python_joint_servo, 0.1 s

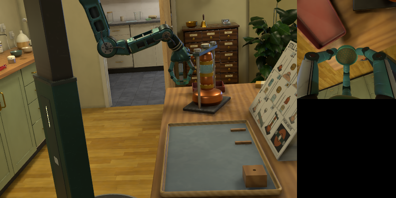R joints 33 5 100 15 -69 157, 423 -194 67, 0 0 -100, -98 19 0, 52, tips 0 -36 152, 31 18 152, -27 16 152. Torso joints 843. Base. Camera -590 -1398 484, 53 79 -30, 81 -58 -9
arm.servo_j([0.583, 0.096, 1.749, 0.265, -1.200, 2.741])
arm.gripper.move(0.052)
arm.move_thumb(0.000, -0.036, 0.152)
arm.move_index(0.031, 0.018, 0.152)
arm.move_middle(-0.027, 0.016, 0.152)
torso.move(0.843)
base.move(0.000, 0.000, 0.000)

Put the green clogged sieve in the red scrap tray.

arm.servo_j([0.549, 0.200, 1.612, 0.249, -1.155, 2.766])
arm.gripper.move(0.038)
arm.move_thumb(-0.001, -0.018, 0.146)
arm.move_index(0.006, 0.008, 0.142)
arm.move_middle(-0.008, 0.002, 0.143)
